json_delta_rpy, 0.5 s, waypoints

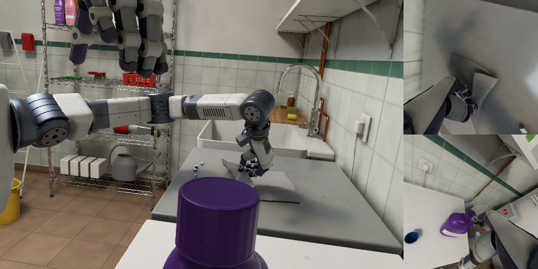R 537 72 1220, 0 0 -100, 100 0 0, 96, tips 15 -12 123, 21 106 124, 4 106 125, -13 107 122, -28 104 102. L 347 669 905, -69 20 -69, -70 -39 59, 1, tips 17 -39 124, 20 -55 125, 4 -55 124, -12 -50 122, -27 -52 110. Base. Camera 803 -118 1228, -60 76 -24, 77 63 7

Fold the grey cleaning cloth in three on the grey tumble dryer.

{"right": {"position": {"x": 0.1, "y": -0.1, "z": 0.0}}, "left": {"position": {"x": 16.6, "y": 6.1, "z": -9.5}, "rotation": {"roll": 1.5, "pitch": 1.2, "yaw": -7.8}, "grip": 0.00, "thumb": {"thumb_x": 0.6, "thumb_y": -18.5, "thumb_z": -8.0}, "index": {"index_x": -0.7, "index_y": 10.2, "index_z": -4.4}, "middle": {"middle_x": 0.5, "middle_y": 4.6, "middle_z": -1.9}, "ring": {"ring_x": 0.0, "ring_y": 0.1, "ring_z": 0.0}, "little": {"little_x": 0.1, "little_y": 0.0, "little_z": 0.0}}, "base": {"forward": 0.0, "left": -0.1, "turn_left": 0.0}}
